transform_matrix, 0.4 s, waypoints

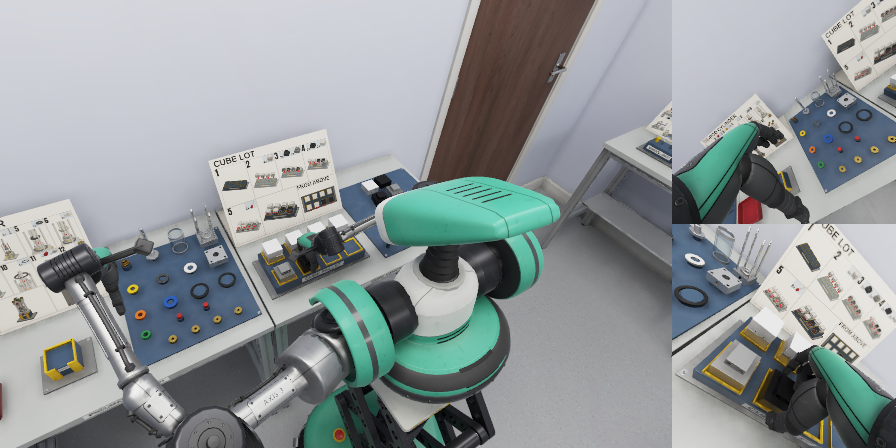R 432 91 64, 1 -1 -100, 100 0 1, 39, tips 15 9 124, 15 84 125, 7 44 70, -10 40 63, -22 39 56. L 369 565 332, -1 0 -100, -100 1 1, 96, tips 15 12 123, 21 -106 124, 4 -106 125, -13 -107 122, -28 -104 102. Base. Camera -225 442 1017, 57 -39 -72, -51 -86 6
right matrix: -0.002 1.000 0.009 0.432 1.000 0.002 -0.008 0.091 -0.008 0.009 -1.000 0.064; gripper: 0.039; thumb: 0.015 0.009 0.124; index: 0.015 0.084 0.125; middle: 0.007 0.044 0.070; ring: -0.010 0.040 0.063; little: -0.022 0.039 0.056
left matrix: -0.006 -1.000 -0.007 0.369 -1.000 0.006 0.002 0.565 -0.002 0.007 -1.000 0.332; gripper: 0.096; thumb: 0.015 0.012 0.123; index: 0.021 -0.106 0.124; middle: 0.004 -0.106 0.125; ring: -0.013 -0.107 0.122; little: -0.028 -0.104 0.102
base: 0.000 0.000 0.000

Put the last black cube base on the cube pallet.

right matrix: -0.002 1.000 0.008 0.433 1.000 0.002 -0.008 0.090 -0.008 0.008 -1.000 0.094; gripper: 0.040; middle: 0.007 0.044 0.074; ring: -0.010 0.040 0.066; little: -0.021 0.039 0.058
